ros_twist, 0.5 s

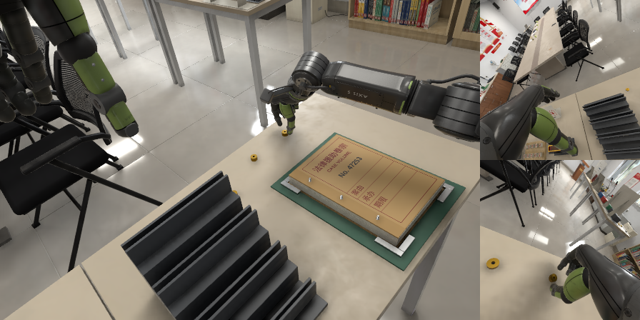R 631 -494 28, 0 0 -100, 87 -50 0, 19, tips 15 23 124, 15 70 126, 6 44 74, -10 40 66, -22 39 60. L 515 29 450, 0 0 -100, -100 0 0, 96, tips 15 12 123, 21 -106 124, 4 -106 125, -13 -107 122, -28 -104 102. Camera 270 132 567, 49 -57 -66, -83 -53 -16

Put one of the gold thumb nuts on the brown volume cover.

right_twist: {linear: {x: 0.000, y: 0.000, z: -0.020}, angular: {x: 0.00, y: 0.00, z: 0.00}}
right_gripper: {position: 0.008}
right_thumb: {thumb_x: -0.001, thumb_y: 0.002, thumb_z: 0.001}
right_index: {index_x: -0.001, index_y: -0.001, index_z: 0.001}
right_middle: {middle_x: 0.000, middle_y: 0.000, middle_z: -0.001}
right_ring: {ring_x: 0.000, ring_y: 0.000, ring_z: 0.001}
right_little: {little_x: 0.001, little_y: 0.000, little_z: 0.000}
left_twist: {linear: {x: 0.000, y: 0.000, z: 0.000}, angular: {x: 0.00, y: 0.00, z: 0.00}}
left_gripper: {position: 0.096}
left_thumb: {thumb_x: 0.000, thumb_y: 0.000, thumb_z: 0.000}
left_index: {index_x: 0.000, index_y: 0.000, index_z: 0.000}
left_middle: {middle_x: 0.000, middle_y: 0.000, middle_z: 0.000}
left_ring: {ring_x: 0.000, ring_y: 0.000, ring_z: 0.000}
left_little: {little_x: 0.000, little_y: 0.000, little_z: 0.000}
